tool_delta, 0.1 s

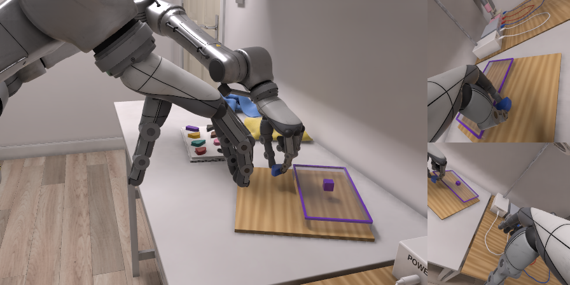R -27 213 445, 0 100 0, 99 0 14, 104, tips 9 -10 133, 25 112 135, 7 113 135, -11 113 131. L 151 375 825, 2 100 -2, -66 3 75, 6, tips 16 -35 134, 17 -67 135, 7 -47 72, -11 -45 63. Base. Camera 1235, 1 37 93, 100 -2 0

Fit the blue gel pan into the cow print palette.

R500499500500500500500i500500500r500500500 L496527492500498476494t502482494i502517494m500500497r500500498 B500500500
